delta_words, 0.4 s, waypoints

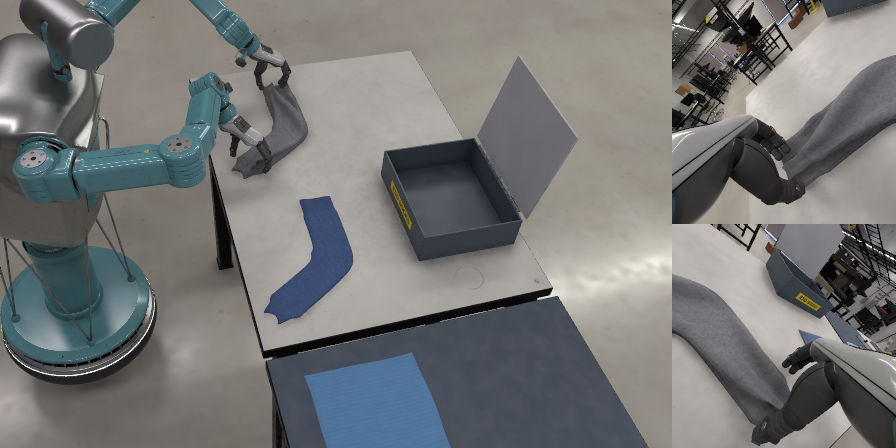R -137 1355 1415, 2 100 -1, 89 -2 -46, 89, tips 15 -5 124, 21 99 125, 4 98 125. L -100 1354 1730, 0 100 -1, -94 -1 -34, 43, tips 15 -18 124, 21 -76 126, 4 -76 125. Base. Camera 1379, 5 75 66, 100 -6 0

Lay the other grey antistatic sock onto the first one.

R left 1 up 18 near 2 open 3t500499500i500501500m500502500 L left 1 up 12 near 1 open 2t500500500i500499500m500499500 B500500500
